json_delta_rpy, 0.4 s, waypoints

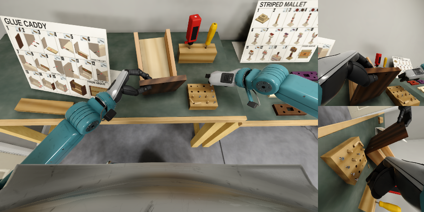R 508 -234 886, 63 -10 -77, 15 99 0, 0, tips 21 44 80, 17 48 124, 6 44 75. L 416 38 981, 26 -86 -44, -92 -8 -39, 11, tips 16 -35 123, 20 -61 125, 4 -61 124. Base. Head 0 62. Camera 125 0 1364, 47 0 -88, 0 -100 0

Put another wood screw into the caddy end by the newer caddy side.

{"right": {"position": {"x": 0.0, "y": 0.0, "z": 0.1}, "thumb": {"thumb_x": 0.3, "thumb_y": 0.9, "thumb_z": -0.2}, "index": {"index_x": -0.3, "index_y": -0.1, "index_z": 0.5}, "middle": {"middle_x": -0.1, "middle_y": -0.3, "middle_z": 0.2}}, "left": {"position": {"x": 34.1, "y": 5.5, "z": 5.3}, "rotation": {"roll": -1.4, "pitch": 10.9, "yaw": -0.1}, "grip": 0.00, "thumb": {"thumb_x": 5.8, "thumb_y": -41.5, "thumb_z": -24.6}, "index": {"index_x": -0.5, "index_y": 31.2, "index_z": -16.5}, "middle": {"middle_x": 1.4, "middle_y": 14.1, "middle_z": -6.5}}, "base": {"forward": 0.0, "left": 0.2, "turn_left": 0.0}}
